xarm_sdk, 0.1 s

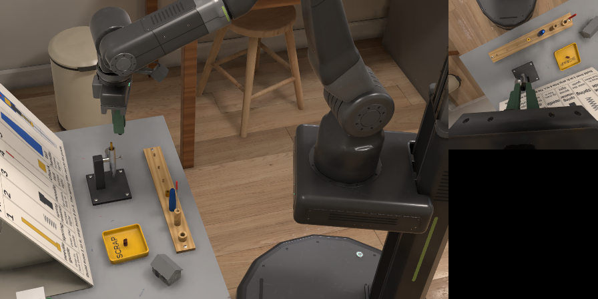R 549 117 980, -1 0 -100, -3 100 0, 10. Camera 308 1238 1991, 2 -73 -69, -100 -7 5
arm.set_servo_cartesian([549.0, 117.2, 980.2, -180.0, -0.3, -178.1])
arm.set_gripper_position(76)

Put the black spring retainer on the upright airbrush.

arm.set_servo_cartesian([565.2, 120.3, 981.9, -180.1, -0.2, -175.8])
arm.set_gripper_position(0)
